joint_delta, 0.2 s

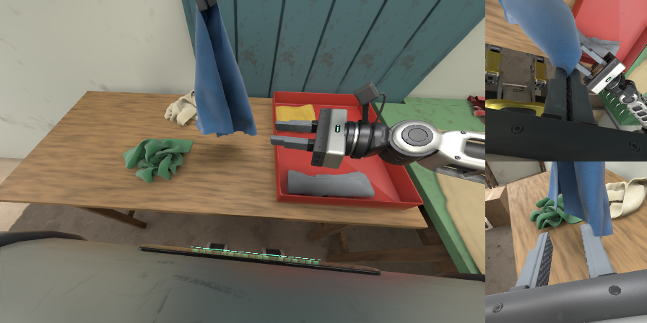R joints 71 69 -94 133 138 -9 -72, 351 -51 1008, 26 93 -25, 97 -26 4, 32. L joints 105 33 -63 95 115 -104 85, 393 80 1209, 0 -34 -94, 20 -92 34, 3. Torso joints 411. Base. Head 5 58. Camera 109 6 1270, 53 5 -85, 9 -100 0

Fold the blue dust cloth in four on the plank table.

R441417516496506597475500 L499501501500500500499497 B500500500
